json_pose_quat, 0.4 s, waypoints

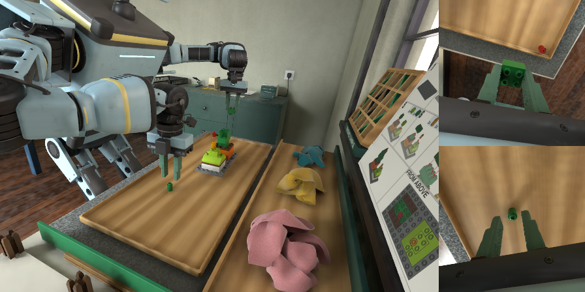R 419 -194 57, 0 -1 -100, 100 4 0, 28. L 427 286 153, 0 0 -100, -100 -4 0, 31. Base. Camera 721 -639 373, -32 86 -39, 93 37 7
{"right": {"position": [0.419, -0.194, 0.057], "rotation": [0.003, 0.693, 0.721, -0.001], "gripper": 0.028}, "left": {"position": [0.427, 0.286, 0.153], "rotation": [0.002, 0.721, -0.693, 0.002], "gripper": 0.031}, "base": [0.000, 0.000, 0.000]}

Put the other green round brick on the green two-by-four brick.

{"right": {"position": [0.418, -0.196, 0.027], "rotation": [-0.003, 0.696, 0.718, 0.000]}, "left": {"gripper": 0.000}}
